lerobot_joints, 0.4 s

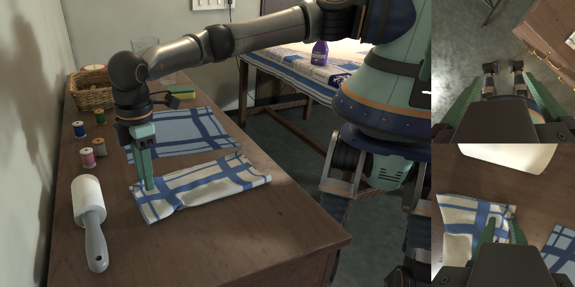R joints 67 59 -61 58 -104 92 -152, 489 -516 20, 0 1 -100, -54 -84 -1, 27. L joints 127 10 -95 92 -54 90 -98, 344 -18 257, 0 0 -100, 0 -100 0, 80. Torso joints 329. Camera 900 -176 398, -80 -35 -50, -40 92 -1
{"right_j1.pos": 67.4, "right_j2.pos": 59.4, "right_j3.pos": -60.6, "right_j4.pos": 58.1, "right_j5.pos": -103.9, "right_j6.pos": 92.2, "right_j7.pos": -152.0, "right_grip.pos": 33, "left_j1.pos": 126.8, "left_j2.pos": 9.5, "left_j3.pos": -94.7, "left_j4.pos": 92.4, "left_j5.pos": -53.7, "left_j6.pos": 90.4, "left_j7.pos": -98.4, "left_grip.pos": 100, "t1.pos": 329.5}

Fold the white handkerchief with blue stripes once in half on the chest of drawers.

{"right_j1.pos": 70.6, "right_j2.pos": 61.4, "right_j3.pos": -59.9, "right_j4.pos": 61.6, "right_j5.pos": -103.7, "right_j6.pos": 96.9, "right_j7.pos": -149.9, "right_grip.pos": 88, "left_j1.pos": 126.8, "left_j2.pos": 9.5, "left_j3.pos": -94.7, "left_j4.pos": 92.5, "left_j5.pos": -53.7, "left_j6.pos": 90.4, "left_j7.pos": -98.4, "left_grip.pos": 100, "t1.pos": 329.5}
